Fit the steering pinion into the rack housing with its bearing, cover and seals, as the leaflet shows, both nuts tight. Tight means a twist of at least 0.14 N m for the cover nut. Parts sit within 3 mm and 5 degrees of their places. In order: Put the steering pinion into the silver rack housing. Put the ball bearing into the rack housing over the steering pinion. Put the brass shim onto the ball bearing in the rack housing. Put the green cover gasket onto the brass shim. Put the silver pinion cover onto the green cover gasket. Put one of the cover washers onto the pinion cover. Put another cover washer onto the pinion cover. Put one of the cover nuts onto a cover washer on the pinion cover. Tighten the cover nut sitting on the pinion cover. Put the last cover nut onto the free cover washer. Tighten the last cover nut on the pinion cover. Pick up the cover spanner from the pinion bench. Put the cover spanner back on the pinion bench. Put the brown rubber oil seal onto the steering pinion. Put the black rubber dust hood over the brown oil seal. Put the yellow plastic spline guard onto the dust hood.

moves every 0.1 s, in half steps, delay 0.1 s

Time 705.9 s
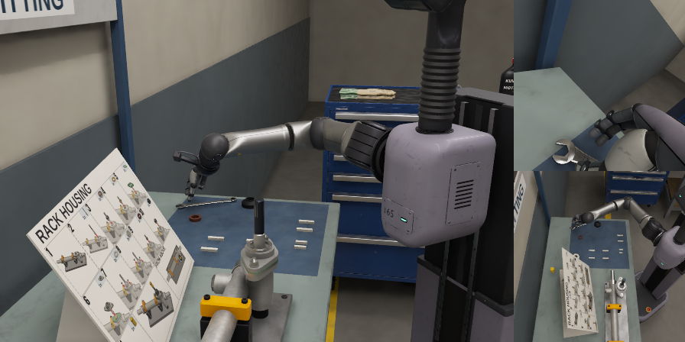C518 R452637605466594496490501600027t512519605i520559606m505560605r492534556e544593602

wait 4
R500498500
hold
hold
hold
Rt500499500i499502500
Rt500493501i498509501m499492495
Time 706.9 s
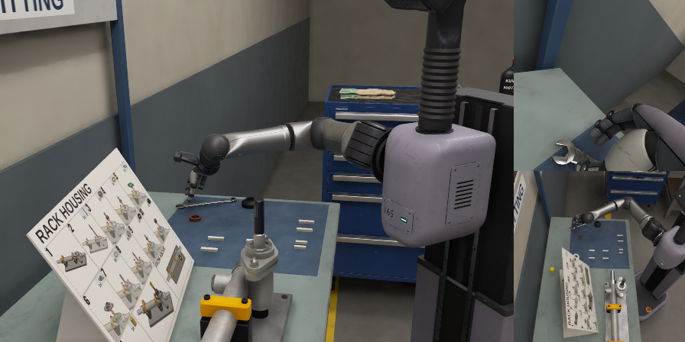C518 R452637606466594496490501600027t512519605i520559606m505560605r492534556e544593602

Rt501482501i497519501m499481481
Rt501475499i495524499m500478466
Rt500477497i495520497m501486467
Rt500486497i496511497
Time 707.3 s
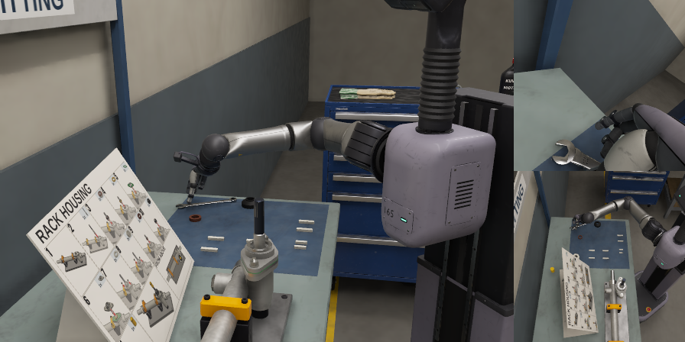C518 R452637606466594496490501600047t513500605i516582606m504538579r492534556e544594602

Rm501500490
hold
Rm500500497
hold
hold
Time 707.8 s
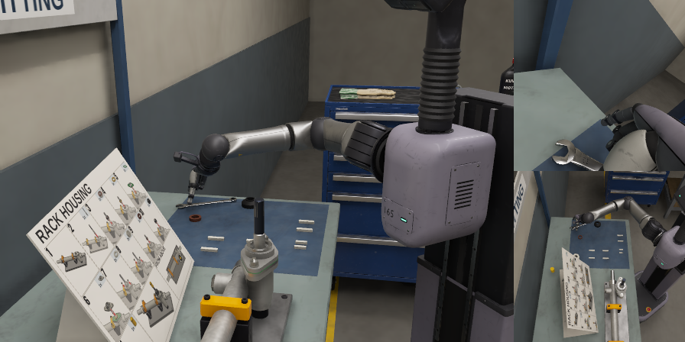C518 R452637606466594496490501600060t513490603i513589604m506536563r492534556e544593602

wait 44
R502508504t500510501i499491501
R501516508t500514501i499486501
R501522508t500516501i500485501
R502520504t500505501i500496501r500500499
